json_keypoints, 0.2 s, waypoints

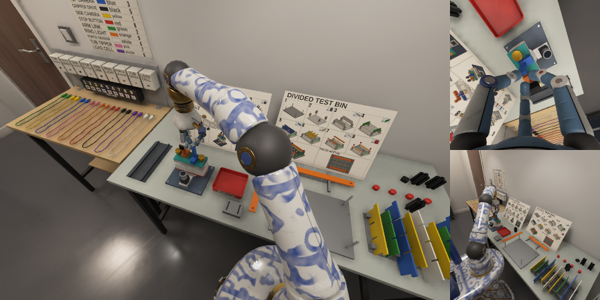R 411 449 997, -4 -3 -100, -48 88 -1, 14, tips 0 -15 147, 13 7 147, -13 7 147. Base. Camera 14 179 1477, 63 22 -75, 33 -94 0
{"arm": {"points": [414.8, 452.3, 1116.9, 418.8, 433.7, 997.1, 402.4, 463.9, 996.9], "thumb": [0.0, -15.3, 147.1], "index": [13.3, 7.5, 146.8], "middle": [-13.0, 7.3, 146.8]}, "base": [0.0, 0.0, 0.000]}

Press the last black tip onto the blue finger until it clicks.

{"arm": {"points": [414.8, 451.3, 1117.3, 418.9, 432.7, 997.6, 402.2, 463.2, 997.3], "thumb": [0.0, -15.4, 147.1], "index": [13.8, 7.6, 147.3], "middle": [-13.3, 7.5, 146.9]}, "base": [2.8, -20.9, 0.000]}
